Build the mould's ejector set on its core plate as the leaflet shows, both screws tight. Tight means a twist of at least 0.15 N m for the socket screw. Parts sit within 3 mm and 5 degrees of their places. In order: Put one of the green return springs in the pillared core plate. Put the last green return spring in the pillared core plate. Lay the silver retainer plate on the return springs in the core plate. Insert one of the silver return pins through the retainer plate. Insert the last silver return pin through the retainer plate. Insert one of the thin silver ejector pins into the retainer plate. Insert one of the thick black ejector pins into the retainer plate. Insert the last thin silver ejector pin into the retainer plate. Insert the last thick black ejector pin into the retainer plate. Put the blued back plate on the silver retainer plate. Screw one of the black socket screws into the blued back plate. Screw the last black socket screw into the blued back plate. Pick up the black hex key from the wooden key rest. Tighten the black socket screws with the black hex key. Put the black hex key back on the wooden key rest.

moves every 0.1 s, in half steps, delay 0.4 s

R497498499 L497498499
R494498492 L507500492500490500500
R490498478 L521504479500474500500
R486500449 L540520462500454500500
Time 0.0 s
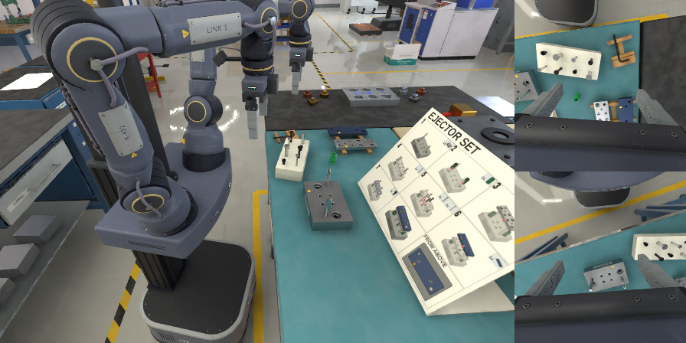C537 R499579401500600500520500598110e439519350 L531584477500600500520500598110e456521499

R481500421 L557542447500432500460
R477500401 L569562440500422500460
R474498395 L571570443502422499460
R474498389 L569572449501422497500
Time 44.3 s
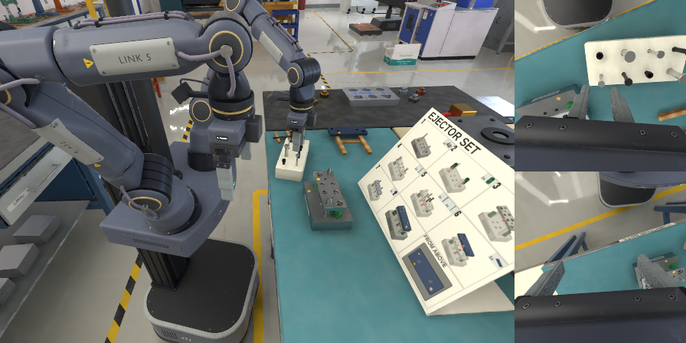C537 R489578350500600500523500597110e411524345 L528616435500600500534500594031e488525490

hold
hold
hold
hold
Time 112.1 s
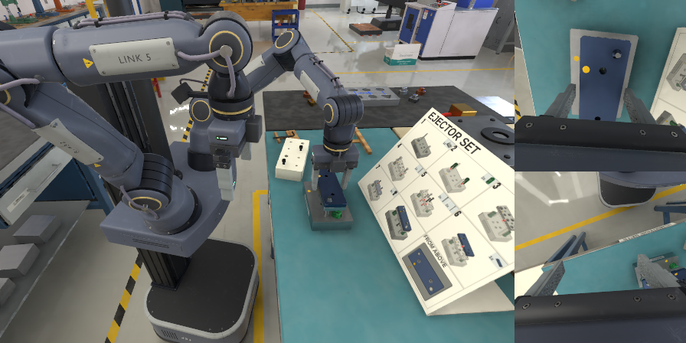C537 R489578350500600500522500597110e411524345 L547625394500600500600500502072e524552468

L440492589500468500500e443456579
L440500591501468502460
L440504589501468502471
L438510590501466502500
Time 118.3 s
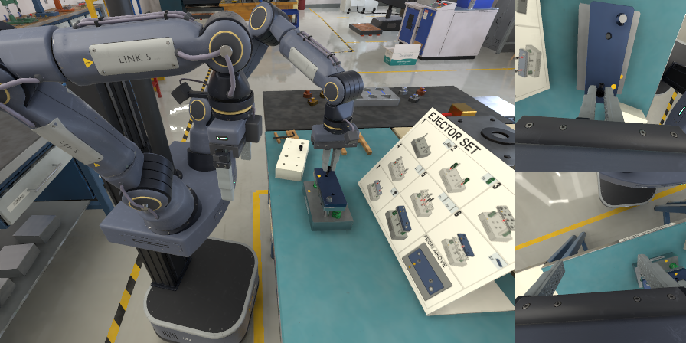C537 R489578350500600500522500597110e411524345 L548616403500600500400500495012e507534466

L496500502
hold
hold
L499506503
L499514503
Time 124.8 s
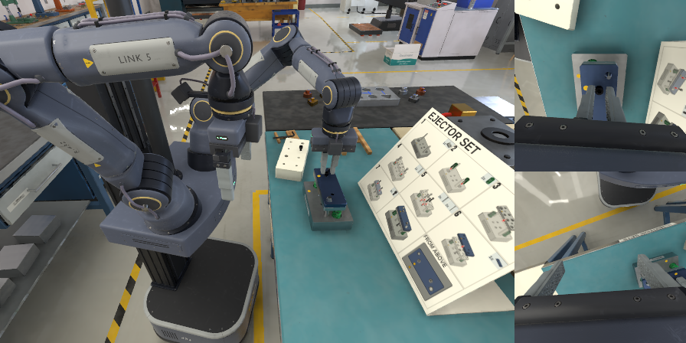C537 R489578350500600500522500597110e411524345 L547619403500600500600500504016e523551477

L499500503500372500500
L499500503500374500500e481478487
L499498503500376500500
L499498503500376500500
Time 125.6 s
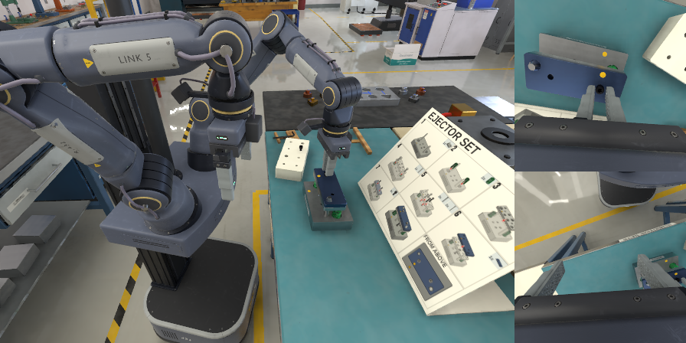C537 R489578350500600500522500597110e411524345 L547619403500600500474500596016e515541472

L498500501500382500500e484488483
L498504501500420500500
L498510501500470500484
L498508501
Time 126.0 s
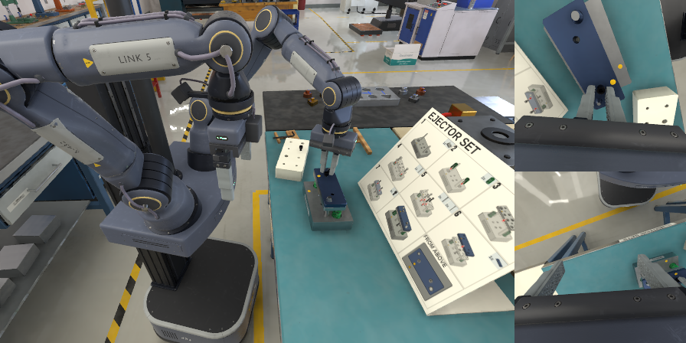C537 R489578350500600500523500597110e411524345 L547619403500600500408499540016e510536468

hold
hold
hold
hold
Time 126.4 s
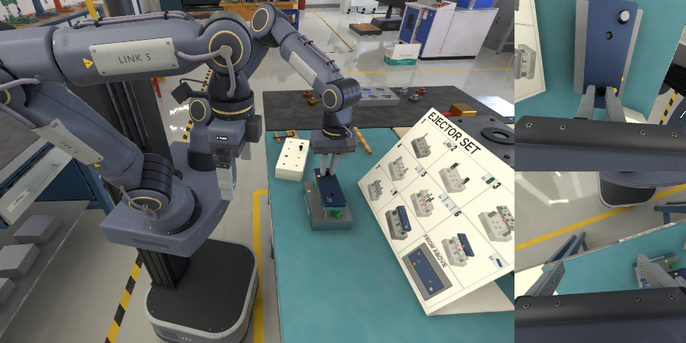C537 R489578350500600500522500597110e411524345 L547620403499600500400499494016e508535465

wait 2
L501498502500550500500
L501498502500600500500
L501500502500626500500
L501500502500628500500e526522523
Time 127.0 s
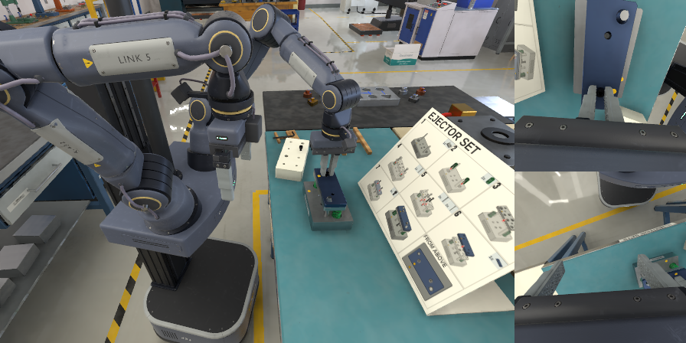C537 R489578350500600500523500597110e411524345 L547620403500600500400500495012e508535465

L501500502500626500500
L501500502500630500500
L501500502500630500500
L499500503500626500500e524524520
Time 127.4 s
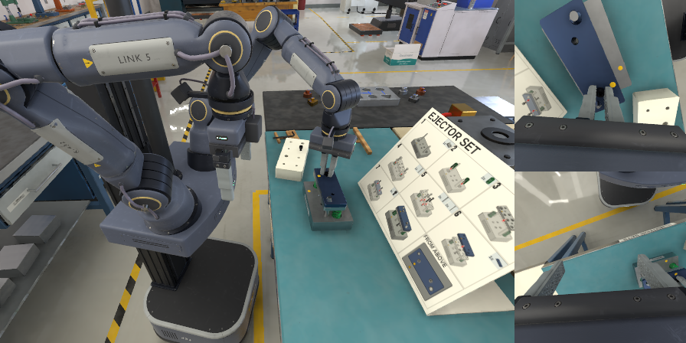C537 R489578350500600500522500597110e411524345 L547620403500600501418500557012e510537467

L501500502500626500500
L501500502500628500500
L501500502500626500500
L500500500500628500500e525530515
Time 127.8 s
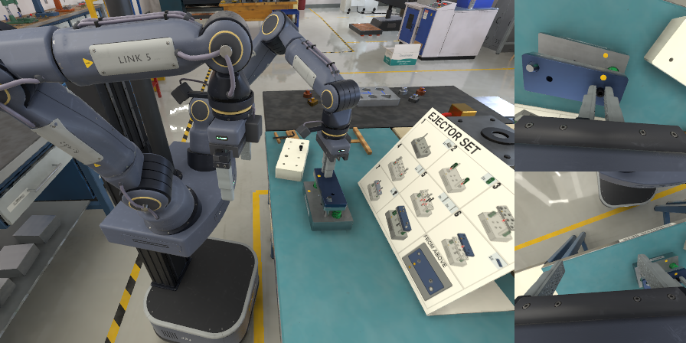C537 R489578350500600500522500597110e411524345 L547620403500600500494500600012e515541471

L500500500500628500500
L500500500500628500500
L500500500500628500500e521532512
L500500500500626500500
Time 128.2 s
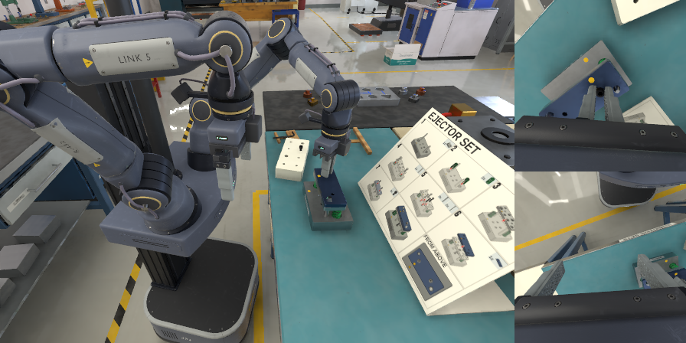C537 R489578350500600500523500597110e411524345 L547620403500600500574500567012e519545474

L500500500498626501500
L498500501498626501500e519532509
L498500501497626499500
L498500501500626500500
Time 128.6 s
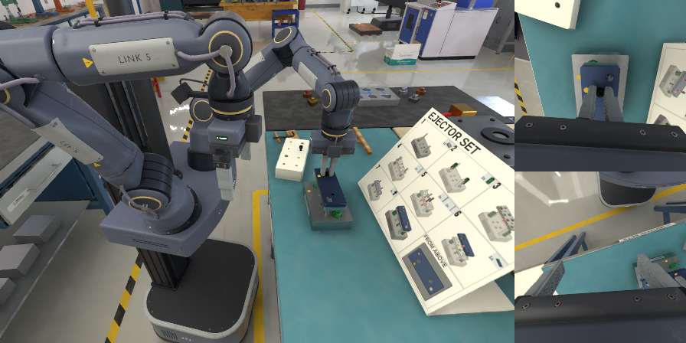C537 R489578350500600500523500597110e411523345 L547620403500600500599500483012e524551477

L499500503500626500500e517532503
L499500503500626500500
L499500503500626500500e517534503
L499500503500628500500
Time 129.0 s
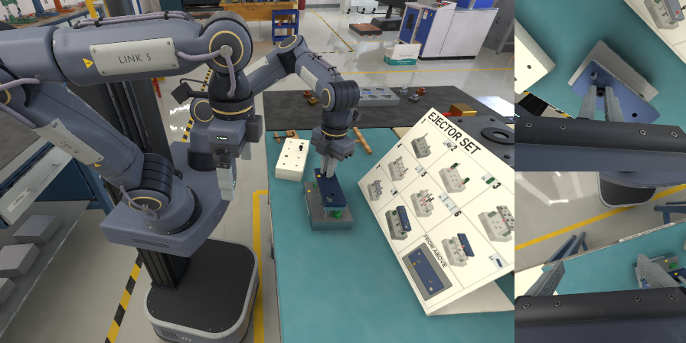C537 R489578350500600500522500597110e411524345 L547620403500600500548500412012e527558479

L499500503500626500500
L499498503500620500500e512526501
L499498503500578500500
L499498503500532500500
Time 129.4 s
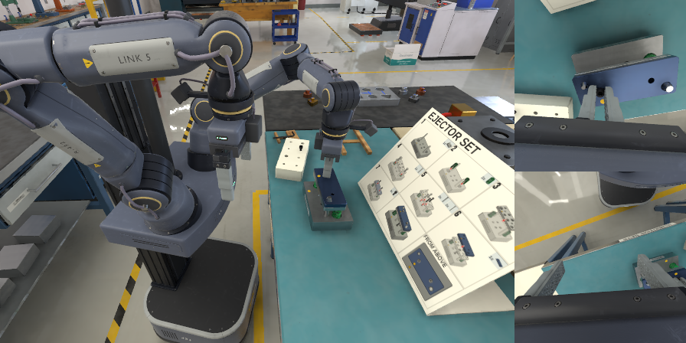C537 R489578350500600500522500597110e411524345 L547621403500600500462500408012e531564479

hold
hold
L499498503500500500514
L499498503500500500504
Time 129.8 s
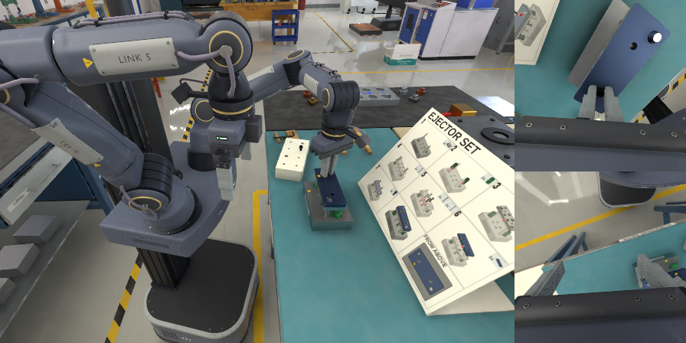C537 R489578350500600500522500597110e411523345 L547621403500600500412500452012e533569480

hold
hold
hold
hold
hold
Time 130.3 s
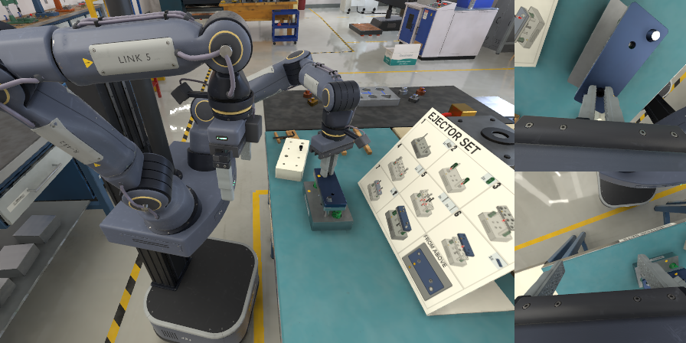C537 R489578350500600500522500597110e411523345 L547621403500600500412500453016e533569480

L498492501
L498486501500492500500
L498488501500450500500
L498496501500404500500e491480500
L498498501499378498500
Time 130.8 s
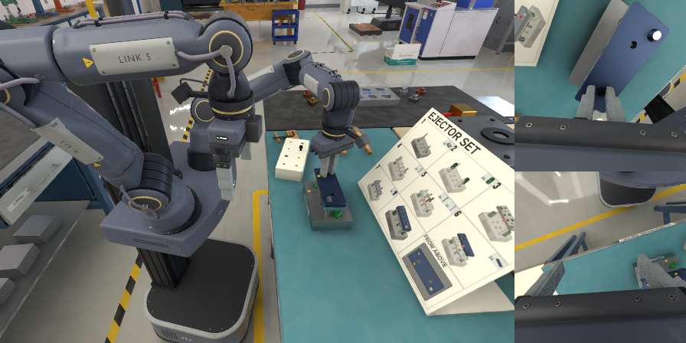C537 R489578350500600500522500597110e411523345 L547620403500600500412500453016e533569480

L498498501500372500500e487476501
L498498501500374500500
L500500500500372500500
L498498501500372500500e485472496
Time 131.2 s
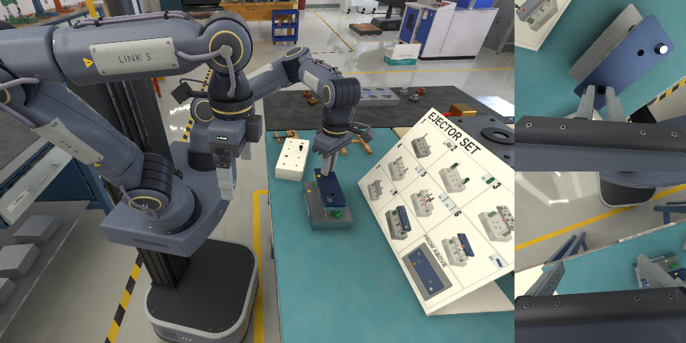C537 R489578350500600500522500597110e411524345 L547619403499600500432500427016e532566479

L497498503500374500500
L499498503500374500500e485474496
L498498501500372500500
L498498501500374500500e483474492
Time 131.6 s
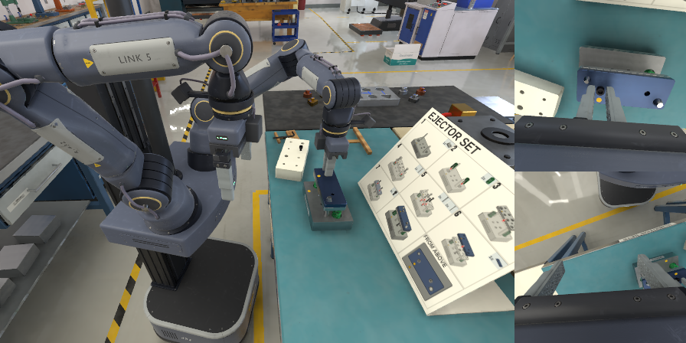C537 R489578350500600500522500597110e411524345 L547619403500600500516500401016e528560479

L498496501500372500500
L499496503500374500500
L499498503500374500500e482474489
L498498501500374500500
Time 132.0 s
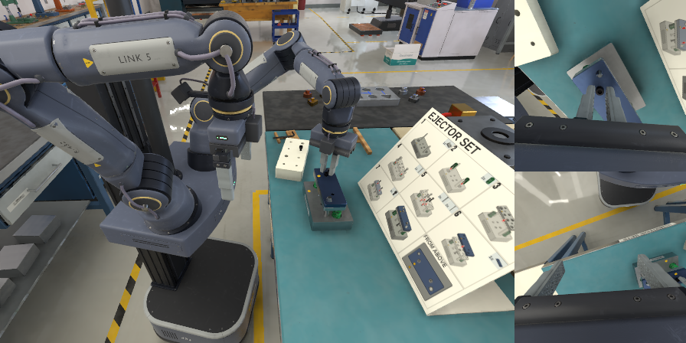C537 R489578350500600500522500597110e411524345 L547619403500600500587500450016e525554478

L498498501500374500500
L497498499500376500500e483478486
L498498501500374500500
L498500501500372500500
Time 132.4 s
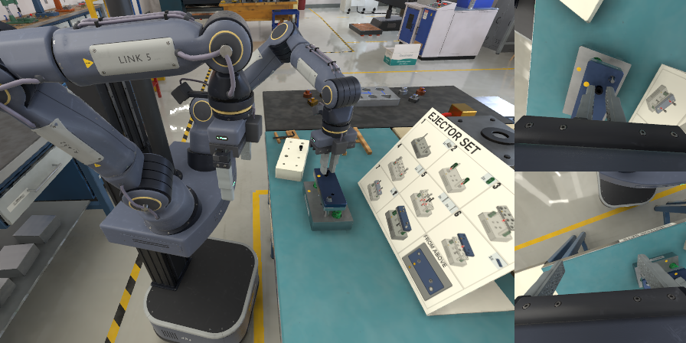C537 R489578350500600500522500597110e411524345 L547619403500600500593500537016e521548476

L499500503500374500500e480480485
L501500502500374500500
L500498500500374500500
L498498501499372498500e479482483
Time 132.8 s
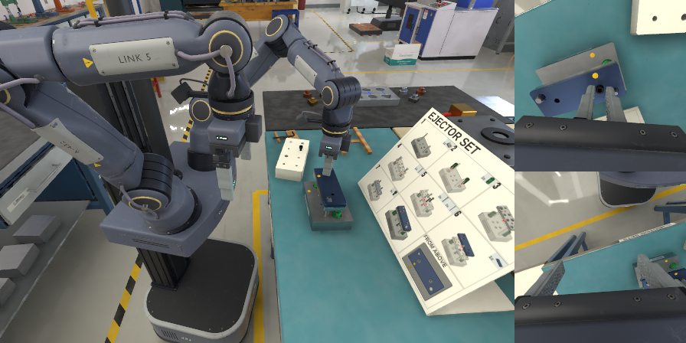C537 R489578350500600500522500597110e411524345 L547619403500600500529500596016e517543473

L498498501499372498500
L496500502500374500500
L498500501500382500500
L498506501500424500500
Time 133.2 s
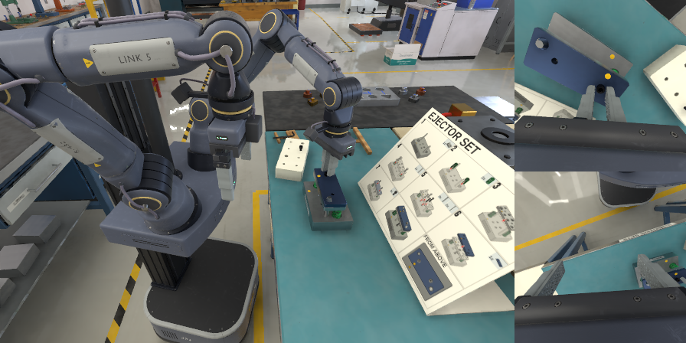C537 R489578350500600500523500597110e411524345 L547619403499600501444499583016e513539469

L498512501500468500484e503502497
hold
hold
hold
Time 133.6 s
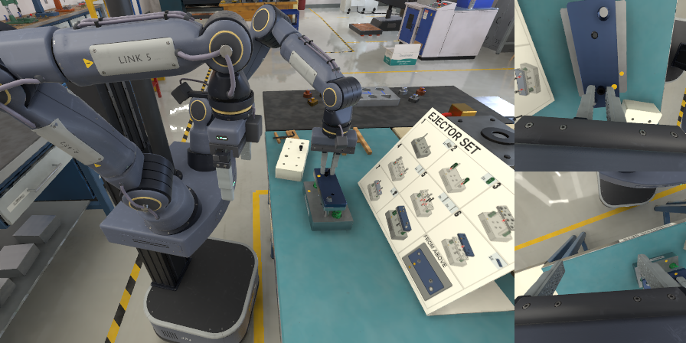C537 R489578350500600500522500597110e411524345 L547619403500600500400500509016e508535466

hold
hold
L501500502499550498500
L501500502499600498500
